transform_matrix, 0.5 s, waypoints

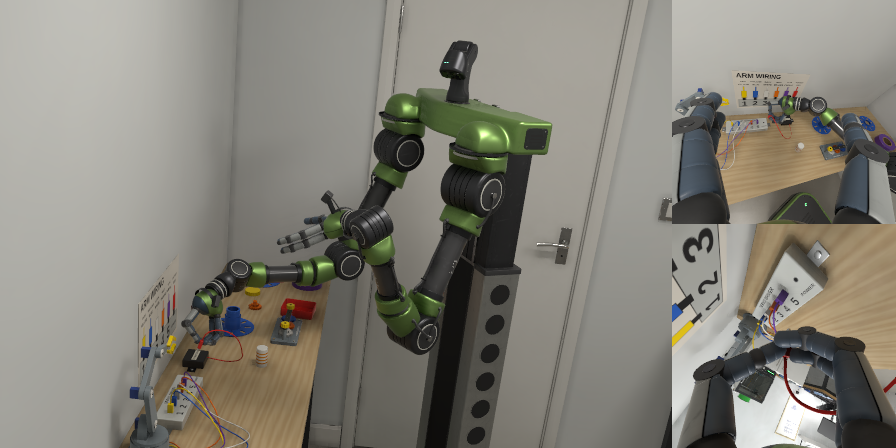R 700 -25 128, 30 59 -75, -86 -18 -48, 0, tips 0 -7 128, 12 0 127, -12 12 131. L 500 140 495, 67 -63 -39, -63 -76 14, 126, tips 0 75 145, 12 -74 147, -12 -74 147. Base. Camera 1011 1703 1046, -35 -89 -30, -94 34 9
right matrix: 0.417 -0.859 0.297 0.700 -0.785 -0.176 0.595 -0.025 -0.459 -0.481 -0.747 0.128; gripper: 0.000; thumb: 0.000 -0.007 0.128; index: 0.012 0.000 0.127; middle: -0.012 0.012 0.131
left matrix: 0.389 -0.631 0.671 0.500 -0.150 -0.762 -0.630 0.140 0.909 0.144 -0.391 0.495; gripper: 0.126; thumb: 0.000 0.075 0.145; index: 0.012 -0.074 0.147; middle: -0.012 -0.074 0.147
base: 0.000 0.000 0.000

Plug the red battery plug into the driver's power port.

right matrix: 0.205 -0.975 0.084 0.732 -0.786 -0.113 0.608 -0.023 -0.584 -0.190 -0.789 0.056; thumb: 0.000 0.007 0.119; index: 0.012 -0.006 0.123; middle: -0.012 -0.008 0.117
left matrix: 0.388 -0.632 0.671 0.500 -0.150 -0.762 -0.630 0.140 0.909 0.144 -0.390 0.495
